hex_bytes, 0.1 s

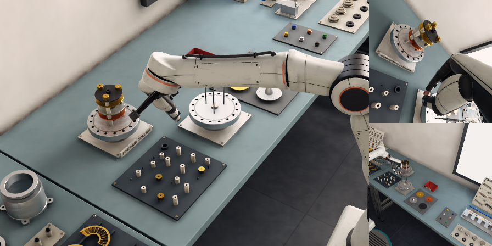R -86 968 1162, 33 92 21, -54 0 84, 3, tips 21 49 176, 23 82 178, 10 64 89, -14 60 80, -31 59 73. Base. Camera 1079, -3 66 75, 100 5 0

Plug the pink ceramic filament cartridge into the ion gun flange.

78080A7C780E8EA82DFFE800800800800800800800800800800800800800800800800800800
